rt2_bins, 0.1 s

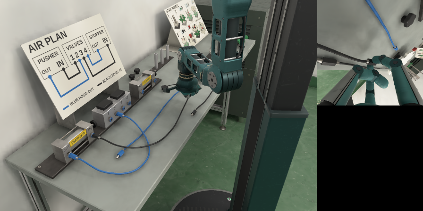R 157 -282 871, -14 -56 -82, -20 -79 58, 22, tips 0 29 105, 13 8 151, -11 7 150. Base. Camera 210 793 1534, 7 -83 -56, -100 -6 -3

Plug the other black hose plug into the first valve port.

0 143 141 137 126 129 150 243 128 128 128 128 128 128 128 128 128 128 128 128
